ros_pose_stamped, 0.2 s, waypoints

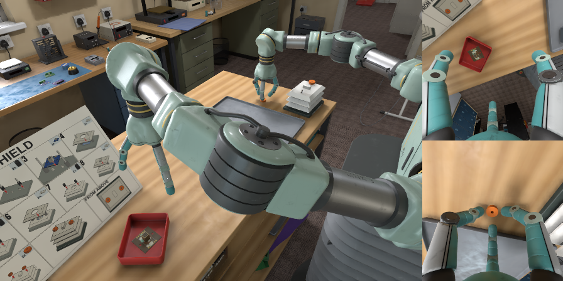R 625 -387 38, 0 0 -100, -95 30 0, 36, tips 0 -26 147, 23 13 147, -22 13 147. L 578 328 221, 0 0 -100, 0 -100 0, 142, tips 0 82 147, 71 -41 147, -71 -41 147. Base. Camera 208 635 655, 45 -64 -62, -84 -54 -5
right_pose: {position: {x: 0.6249, y: -0.3867, z: 0.0379}, orientation: {x: 0.590, y: -0.807, z: 0.001, w: 0.002}}
right_gripper: {position: 0.0361}
right_thumb: {thumb_x: 0.0000, thumb_y: -0.0261, thumb_z: 0.1466}
right_index: {index_x: 0.0226, index_y: 0.0129, index_z: 0.1465}
right_middle: {middle_x: -0.0224, middle_y: 0.0132, middle_z: 0.1466}
left_pose: {position: {x: 0.5785, y: 0.3279, z: 0.2209}, orientation: {x: -1.000, y: 0.000, z: 0.001, w: 0.001}}
left_gripper: {position: 0.1421}
left_thumb: {thumb_x: 0.0000, thumb_y: 0.0820, thumb_z: 0.1466}
left_index: {index_x: 0.0711, index_y: -0.0410, index_z: 0.1465}
left_middle: {middle_x: -0.0711, middle_y: -0.0410, middle_z: 0.1465}
base: {forward: 0.0000, left: 0.0000, turn_left: 0.000}

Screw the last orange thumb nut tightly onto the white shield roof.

right_pose: {position: {x: 0.6262, y: -0.3868, z: 0.0182}, orientation: {x: 0.589, y: -0.808, z: 0.001, w: 0.001}}
right_gripper: {position: 0.0358}
right_thumb: {thumb_x: 0.0000, thumb_y: -0.0257, thumb_z: 0.1466}
right_index: {index_x: 0.0228, index_y: 0.0129, index_z: 0.1467}
right_middle: {middle_x: -0.0218, middle_y: 0.0136, middle_z: 0.1466}
left_pose: {position: {x: 0.5784, y: 0.3273, z: 0.2210}, orientation: {x: -1.000, y: 0.000, z: 0.000, w: 0.001}}
